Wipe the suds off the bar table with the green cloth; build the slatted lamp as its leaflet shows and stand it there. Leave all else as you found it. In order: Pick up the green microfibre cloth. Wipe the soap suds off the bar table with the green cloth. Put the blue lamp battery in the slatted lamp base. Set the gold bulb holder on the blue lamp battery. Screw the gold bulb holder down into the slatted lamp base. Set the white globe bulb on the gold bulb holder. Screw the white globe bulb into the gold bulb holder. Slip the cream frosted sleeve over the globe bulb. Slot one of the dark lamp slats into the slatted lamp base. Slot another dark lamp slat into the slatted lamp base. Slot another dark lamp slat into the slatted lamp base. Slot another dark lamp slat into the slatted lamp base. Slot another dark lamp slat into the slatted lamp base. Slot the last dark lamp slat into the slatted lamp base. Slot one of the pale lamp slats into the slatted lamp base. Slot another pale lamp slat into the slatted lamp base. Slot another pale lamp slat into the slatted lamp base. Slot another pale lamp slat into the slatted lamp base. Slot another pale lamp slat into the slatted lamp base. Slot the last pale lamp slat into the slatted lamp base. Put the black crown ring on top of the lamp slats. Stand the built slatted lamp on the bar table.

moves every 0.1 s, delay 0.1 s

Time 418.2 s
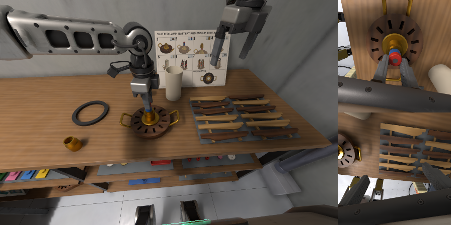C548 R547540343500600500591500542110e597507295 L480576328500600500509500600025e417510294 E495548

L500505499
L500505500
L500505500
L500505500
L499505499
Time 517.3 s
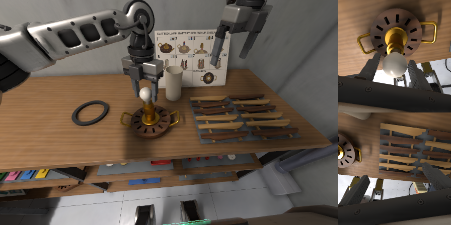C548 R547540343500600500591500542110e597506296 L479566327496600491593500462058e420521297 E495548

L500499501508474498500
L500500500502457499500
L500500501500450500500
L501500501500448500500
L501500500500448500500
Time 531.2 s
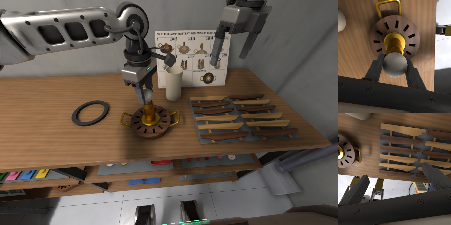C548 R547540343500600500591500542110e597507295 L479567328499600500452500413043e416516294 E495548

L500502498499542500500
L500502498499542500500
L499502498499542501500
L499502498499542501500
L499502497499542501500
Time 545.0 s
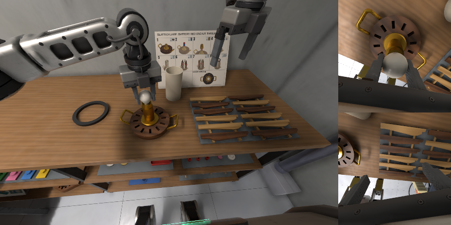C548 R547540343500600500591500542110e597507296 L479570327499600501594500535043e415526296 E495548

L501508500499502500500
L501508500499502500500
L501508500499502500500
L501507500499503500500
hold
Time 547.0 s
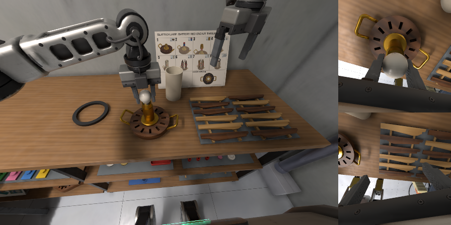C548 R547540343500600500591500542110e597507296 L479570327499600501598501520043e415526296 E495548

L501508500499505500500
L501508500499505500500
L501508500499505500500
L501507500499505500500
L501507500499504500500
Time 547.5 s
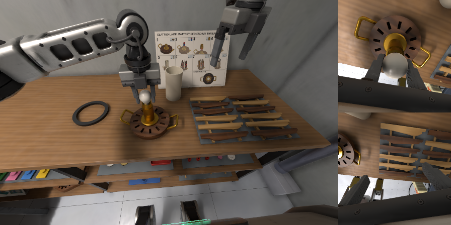C548 R547540343500600500591500542110e597507296 L479570327499600501599501513043e415526296 E495548

L500500501500499500500
hold
hold
hold
hold
L500500501500500500521
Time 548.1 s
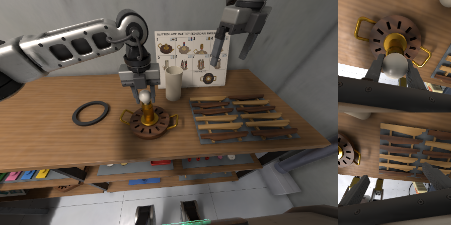C548 R547540343500600500591500542110e597507296 L479570327499600501599501512043e415526295 E495548

hold
hold
hold
hold
hold
L500491499500499500500
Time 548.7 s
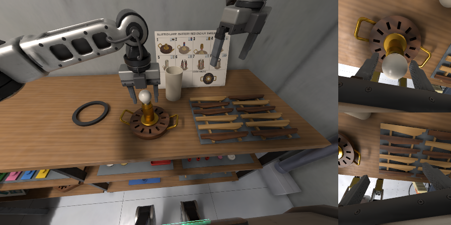C548 R547540343500600500591500542110e597507296 L479570327499600501599501512064e415526295 E495548

L500480499500498500500
L501467499500497500500e503477499
L499460499499496499497e501468496
L488469495499491499507e490469490
R499500501 L476484491500485500490
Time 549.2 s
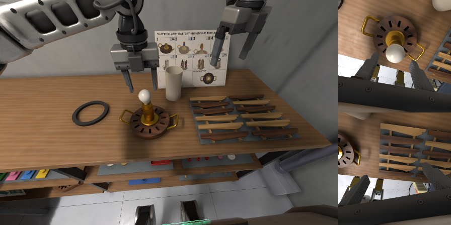C548 R547540343500600500591500542110e597507295 L478555326500600500598500518061e415517295 E495548

R493502505501501500500 L470491489500483500497e474490484
R486505511501503500500 L469492489500483500493
R478509517502504501500 L469492490500483500500
R471512522503505501500 L470493490499484500490
R468512524503506501500 L470492490499484500500
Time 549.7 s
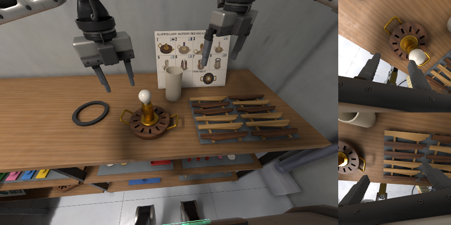C548 R540543349499600502593500538110e592507299 L462550321500600501588500548058e402511286 E495548

R468511524503506501500 L470491491500483500490
R468511524504506501500 L470490490500483500500
R468511525504506501500 L471491489500483500497
R468511525503506501500 L470492489500483501500e481495477
R468511525504505501500 L469492490499484501496e482491474
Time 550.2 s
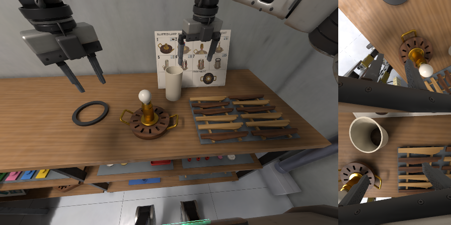C548 R520550363498600508597500525110e571509308 L444545314500600501566500575045e389510272 E495548

R468512524504505501500 L470491490500484500500
R469512523504506501500 L471491489500484500500
R474509519503505501500 L476493491500487500500
R482506514502503500500 L483495493500490500500
R491503507 L492497497
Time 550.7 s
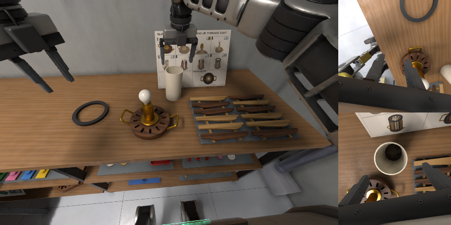C548 R507555374498599513599500517110e554512310 L431541310500600501546499589041e382509263 E495548

L498499499499499500503
R500500501
L500501500500500501496
hold
L500500500500500500500
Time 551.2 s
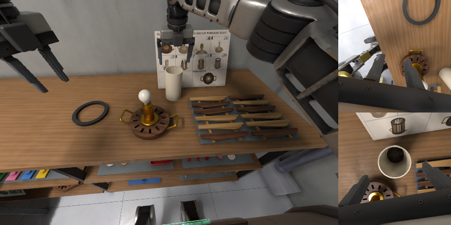C548 R505555375498599514599499517110e549512310 L430540309500600500543500590040e381510261 E495548

hold
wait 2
R500506500
R500513501
R500520503
R500524505500501501500
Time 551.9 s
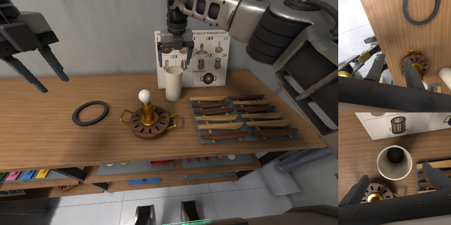C548 R505560375498599514599500517110e550515311 L430540309500600500543500590040e381510261 E495548

R500527505
R500526505
R500521503
R501515502
R501508502
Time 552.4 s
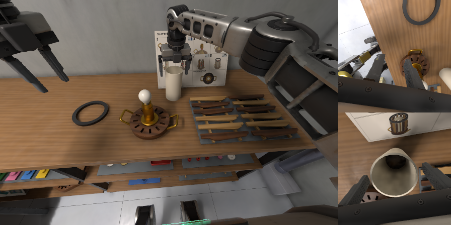C548 R505572377498599513599500516110e550521312 L430540309500600500543500590040e381510261 E495548

hold
hold
hold
R500500500500500500495
hold
R500500500500500500495
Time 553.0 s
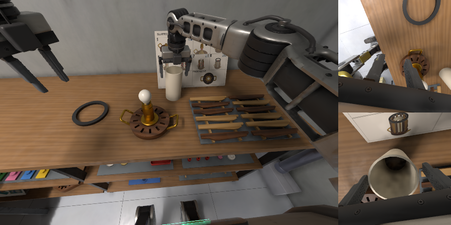C548 R505573378497599514599500516104e549522312 L430540309500600500543500590040e381510261 E495548

hold
R500500500500500500495
hold
R500500500500500500495
hold
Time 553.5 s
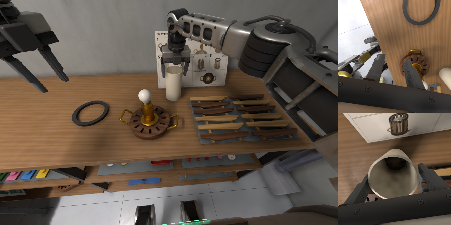C548 R505573378498599514599500516089e549522312 L430540309500600500543500590040e381510261 E495548

R500500500500500500495
hold
R500500500500500500495
hold
R500500500500500500495
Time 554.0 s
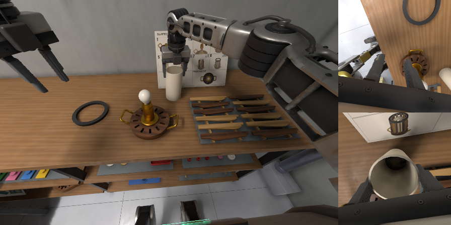C548 R505573378498599514599500516082e549522312 L430540309500600500543500590040e381510261 E495548

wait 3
R500492498
R500482496
R499470493
R498463489
R496462486
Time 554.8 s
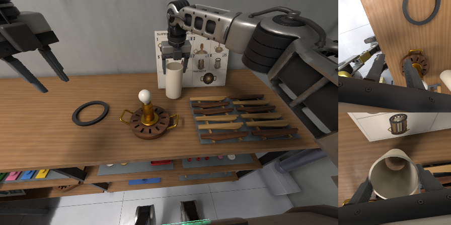C548 R505566376498599514599500516082e550518311 L430540309500600500543500590040e381510261 E495548

R496464484
R496465483
R496465483
R495465483500499500500
R493465482500497500500
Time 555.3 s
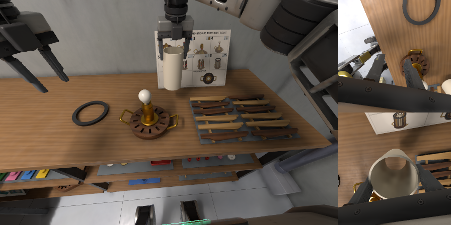C548 R503544367498599514599500516082e554505309 L430540309500600500543500590040e381510261 E495548

R489468479500493500500
R484471477500489500500
R483472477500487500500
R483473477500486500500
R483479474500489500500e495485493
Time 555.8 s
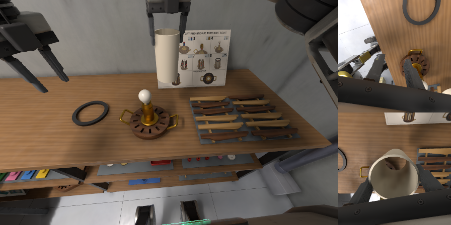C548 R497529356496599513595500531082e552499306 L430540309500600500543500590040e381510261 E495548

R482486472500494500500
R480492469500497500500
R478497467
R478499467
R479499468
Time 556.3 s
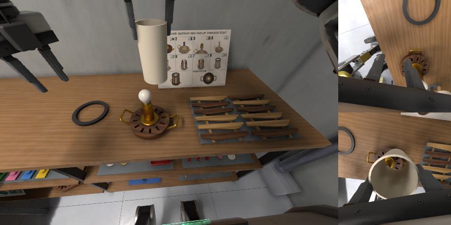C548 R485522338494599513591500542082e550493303 L430540309500600500543500590040e381509261 E495548

R484498473
R488499480
R494499490
hold
hold
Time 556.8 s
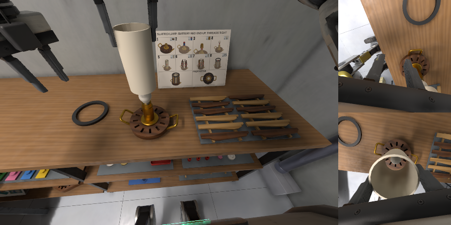C548 R478522328494599513591500541082e547491302 L430540309500600500543500590040e381509261 E495548

hold
R500507500
R500515500
R501524500
R501530501499500500500
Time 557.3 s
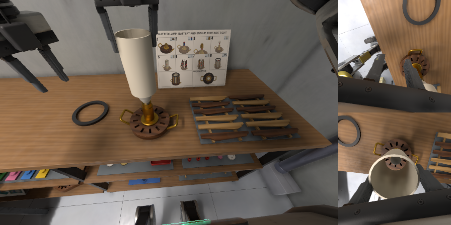C548 R479528328494599513591500541082e549494303 L430540309500600500543500590040e381510261 E495548

R501533501
R500534501
R499534500
R498534501500501500500
R499534501
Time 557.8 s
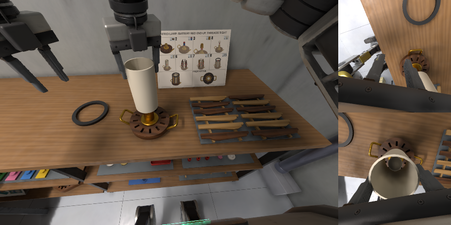C548 R478545328494599512591500541082e552501307 L430540309500600500543500590040e381510261 E495548

R500533500
R501526500e504509504
R501518499
R500509499
R500503500
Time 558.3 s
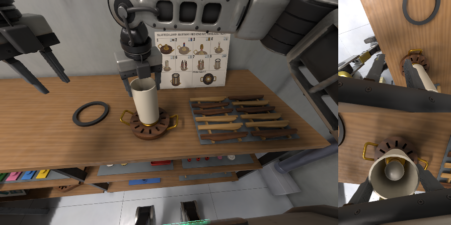C548 R478560328494599512591500540082e553509310 L430541309500600500543500590040e381510261 E495548

hold
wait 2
R500501500
R500502500
R500503499
R500503499
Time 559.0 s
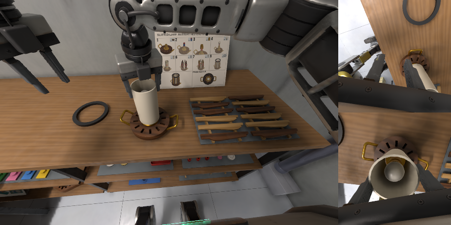C548 R478561328494599512591500540082e553509310 L430541309500600500543500590040e381510261 E495548

R500503500
R500502500500500501500
R500502500
hold
R501502500
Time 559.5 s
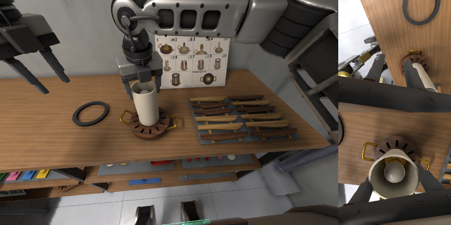C548 R478562328493599512591501541082e553510310 L430541309500600500543500590040e381510261 E495548

R500502500
R500502500
R500502500
R500503500
R500502500
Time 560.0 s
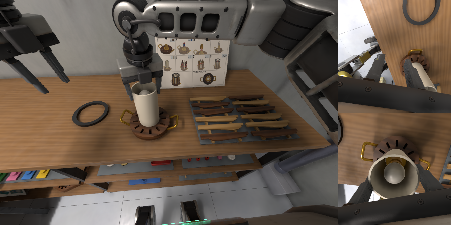C548 R478564328494599512591501540082e554511310 L430541309500600500543500590040e381510261 E495548

R500501500
R500502500
R500502500
R500502500
R500503500
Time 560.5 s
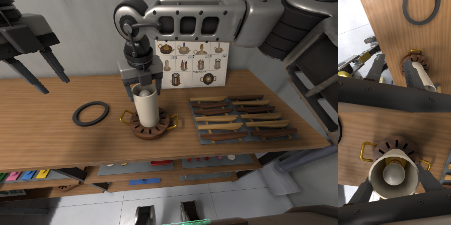C548 R478565328494599512591501540082e554511310 L430541309500600500543500590040e381510261 E495548

R500504500
R500506500
R500507500
R500500501500500500500
R501500500
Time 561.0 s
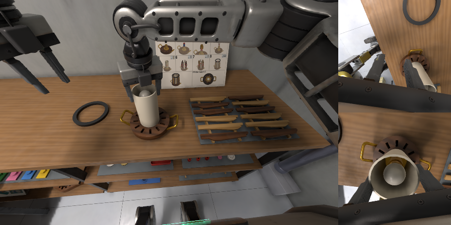C548 R478565328494599513591500540082e553511310 L430541309500600500543500590040e381510261 E495548

hold
R500500500
hold
hold
hold
R500502500
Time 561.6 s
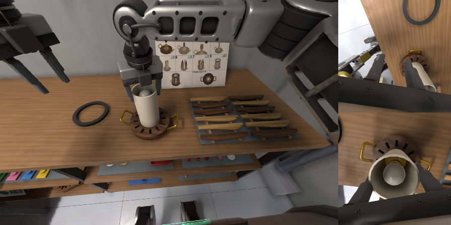C548 R478565328494599513591501540082e553511310 L430541309500600500543500590040e381510261 E495548

R500505500
R500507500
R500508500
R500509500
hold
R500510500
